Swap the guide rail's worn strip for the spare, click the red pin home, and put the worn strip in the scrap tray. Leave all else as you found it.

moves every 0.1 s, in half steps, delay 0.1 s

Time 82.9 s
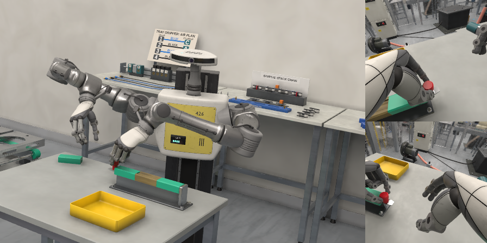C514 R422639714536591478449500414055t513515634i526587635m506586635r489543572e370594821 L450651692464591521549500587010t515468634i516432635m507453572r489456564e567625705

L501490503t502478493m500500497
L501488503t502478493m500499498r500499498
L503482503t502478493m500499498r500499499
L504476502t502478493m500498499
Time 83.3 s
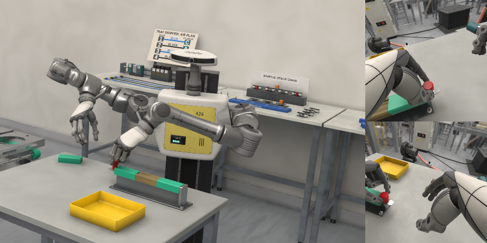C514 R422639714536591478449500414055t513515634i526587635m506586635r489543572e370594821 L450651692464591521549499587010t515469634i516432635m507453569r489455561e566625705

L504470502t502478493m500499499r500499500
L504468502t502478493e491490501
L503468503t501478493e493490501
L501468503t501478493e488488502
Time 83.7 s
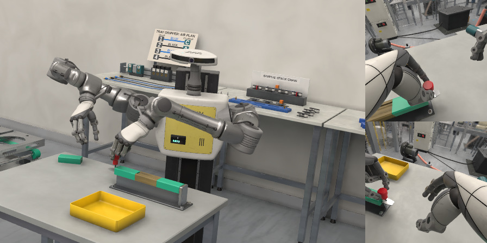C514 R422639715536591478449500414055t513515634i526587635m506586635r489543572e370594821 L450645692463591521549500587011t515469634i516432635m507451568r489453560e566622705

L502478501t501478493
Lt501478493
Lt501478493
Lt501478493
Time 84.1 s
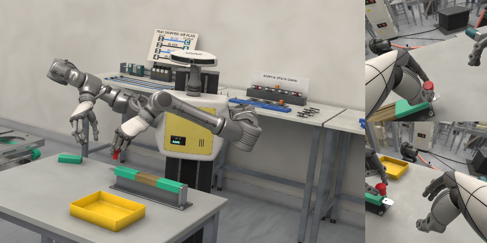C514 R422639714536591478449500414055t513515634i526587635m506586635r489543572e370595821 L450641692464591521549500587011t515469634i516432635m507451567r489453560e565620705

R504500502 L504498500t501478493
R513502495 L513492490t501478493
R526504485502500501500e488520452 L523486475500498500500t501478493
R544508468e486532418 L541486454500494500500t501478493
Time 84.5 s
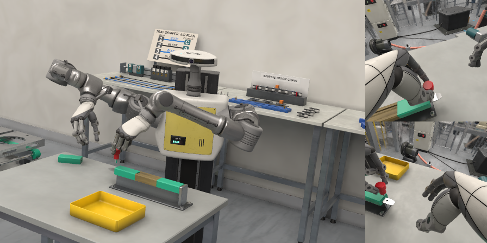C514 R424640714536591478449500414055t513515634i526586635m506586635r489543572e370596820 L451640691463591521549500587011t515469634i516432635m507451567r489453560e566620705

R560514456501500503500 L557488435500490500500t501478493
R572520448 L567494424500486500500t501478493
R577520445501500503500 L570498421500482500500t501478493
R580520444501500503500 L572504422500480500500t501478493
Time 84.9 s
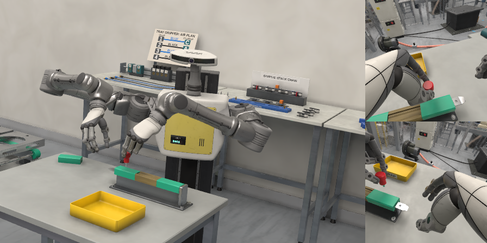C514 R436643704536591480449501414055t513515634i526586635m506586635r489543572e368604799 L463639676462591518542499591011t515469634i516432635m507451567r489453560e574620704

R580520444500500504500 L574506421500480500500t501478493
R575522449 L575512423498480499500t501478493
R569526453t500502500i500498500m500499500 L574518427498480499500t501478493
R557532463499498502500t501505500i500495500m500496500 L571528434500480500500t501478493
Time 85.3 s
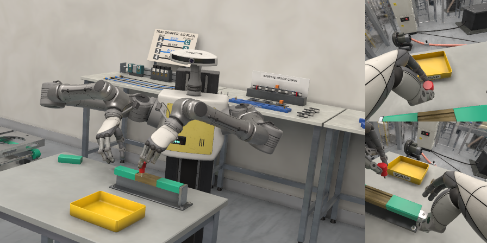C514 R452648692534592481449501414055t513515634i526586635m506586635r489543572e374612773 L478641659460591512528499596011t515469634i516432635m507451567r489453560e584620705

R544534473 L566532441500482500500t501478493
R530532484t501504500i500495500m500496500 L550528458497486501500t501478493e523526501
R521526491t501503500i500495500m500496500 L534520475498492499500t501478493
R512514496t500503500i500495500m500496500 L517508490498496499500t501478493
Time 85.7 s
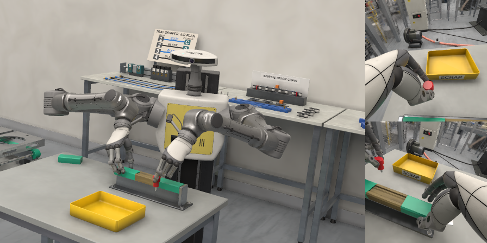C514 R461656686533592481450500413045t514520634i526581635m506582635r489543572e380617760 L490648647458591507517500599011t515469634i516432635m507451567r489453560e592624705

Rt500503500i500495500m500496500 Lt501478493
Rt500503500i500495500m500496500 L501498503t501478493
Rt500503500i500495500m500496500 Lt500478493
Rt501504500i500501500m501496500 Lt500478493
